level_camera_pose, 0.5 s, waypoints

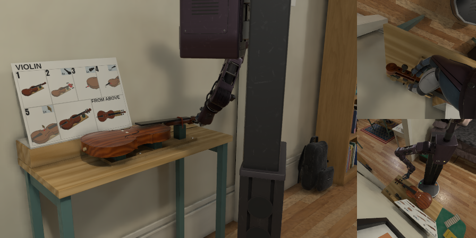R 95 327 1380, -36 2 93, -7 100 -5, 27, tips 12 20 104, 20 59 105, 6 60 105, -8 33 51, -18 34 45. Base. Camera 1248, 0 24 97, 100 1 0
R524582595464502593493600495027t500500500i500500500m500500500r500500500l500500500 B500500500

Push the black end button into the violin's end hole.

R516570605511509599446584499028t500499500m499499500r500500504l501499503
